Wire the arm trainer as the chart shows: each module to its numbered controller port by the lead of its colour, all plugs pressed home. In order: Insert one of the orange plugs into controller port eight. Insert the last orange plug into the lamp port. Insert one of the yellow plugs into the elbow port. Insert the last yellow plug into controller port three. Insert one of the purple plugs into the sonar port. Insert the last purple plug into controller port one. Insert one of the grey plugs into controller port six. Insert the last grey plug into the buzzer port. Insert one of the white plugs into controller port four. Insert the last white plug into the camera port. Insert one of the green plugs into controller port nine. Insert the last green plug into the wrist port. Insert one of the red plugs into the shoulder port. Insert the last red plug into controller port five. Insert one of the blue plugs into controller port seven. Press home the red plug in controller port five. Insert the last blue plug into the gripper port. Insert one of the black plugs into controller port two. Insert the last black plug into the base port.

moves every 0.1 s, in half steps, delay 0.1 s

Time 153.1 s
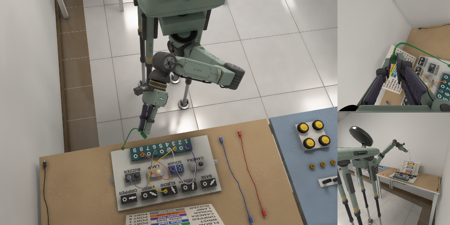C566 R496752344475550417449566555013e584771410

R374524461e392506454
R378530462e401500469
R383536460e406502476
R387546457e410510479
R390554453e410518483
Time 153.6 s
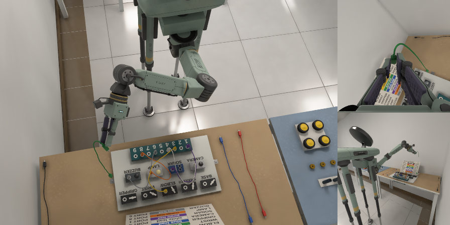C566 R462759333476550417449566555013e555772398

R392556452498502502500e407524486
R394554454
R396554454
R401558457
R420566464
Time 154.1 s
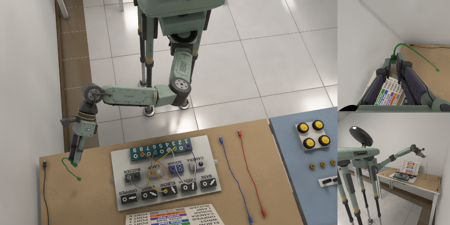C566 R433773322475550417449566555013e528777396

R442576471
R477582489499496504500
R511586508503490508500e527530484
R542586530506482515500e554532478
R562582547509474520500e562534479
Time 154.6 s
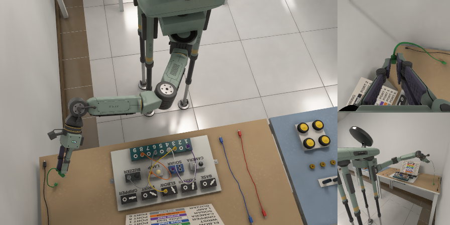C566 R421793317477549416446565553013e519786394

R574576559511468524500
R579570564511462524500
R581566569513460524500
R581568570512460526500e548524493
R583568571512460526500e553492500
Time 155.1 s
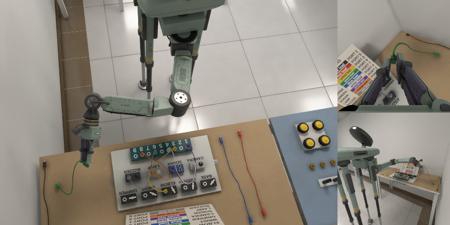C566 R439812333490552415420547538013e534795390

R581566569512462526500e548470505
R583568569512460526500e546470507
R583568565514460526500e543472508
R587570557515460524500e547476509
R588570545513462524500e549484509
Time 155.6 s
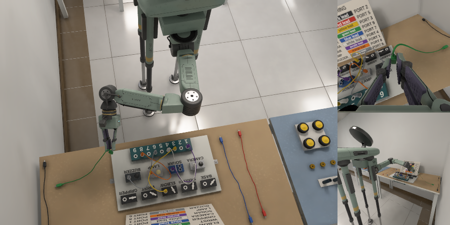C566 R460830352504559419403521510013e548791391

R587572529511464524500e551494510
R575570509509470520500
R558560492508478513500
R537546485505488509500
R520528489503494505500
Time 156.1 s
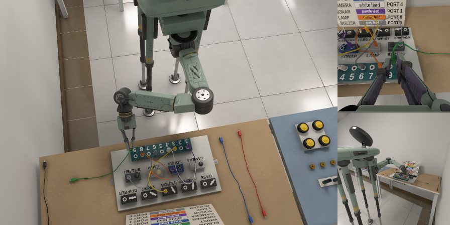C566 R480848358514567427401502484013e561792393

R509514495
hold
hold
hold
R502524498
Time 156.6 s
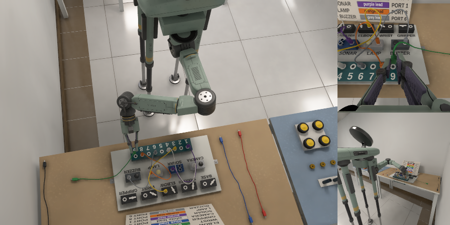C566 R483852356514568428402500481013e563795393

R504546499498500502500
R502548500
R500534502500500502500
R500522502
R500520500502500500500
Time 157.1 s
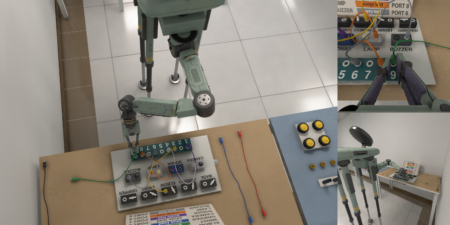C566 R483861356514568428402499481013e563799392

R500518500
R500518500502500500500
R500524500504500501500
R500526498506500501500
R500524498
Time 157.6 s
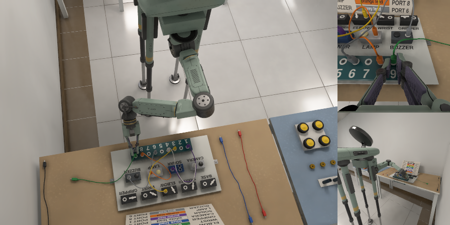C566 R483864356514568428402499481013e562801392

hold
hold
R500508498502500500500
R500500500500500500510
R500498500500500500507
hold
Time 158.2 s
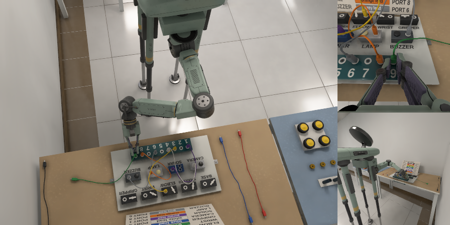C566 R483864357514567427402499480014e562802392

hold
R500496502502500500500
R496478514508500501500
R494454525516500502500
R494430529518500503500
